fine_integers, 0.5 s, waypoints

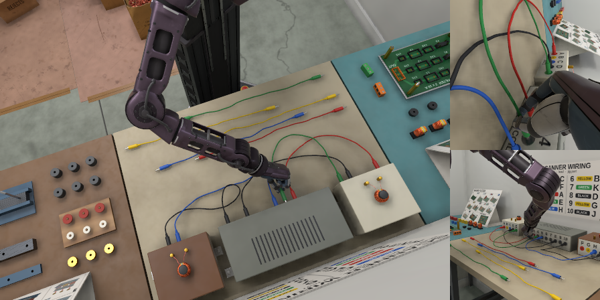R 474 -267 37, 55 -28 -79, 45 89 0, 0, tips 13 33 105, 14 48 105, 5 37 58, -9 34 52, -18 33 47. Base. Camera 544 -514 965, -28 23 -93, 72 69 -5
47403,-26727,3693,5749,24237,-2020,0,1292,3342,10470,1435,4770,10527,522,3658,5797,-859,3359,5198,-1750,3321,4694,0,0,0

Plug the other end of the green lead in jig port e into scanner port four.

48265,-27201,3874,5738,24157,-1986,0,1367,4397,10114,1533,3777,10179,525,3661,5373,-852,3399,4881,-1762,3374,4407,3,0,-2
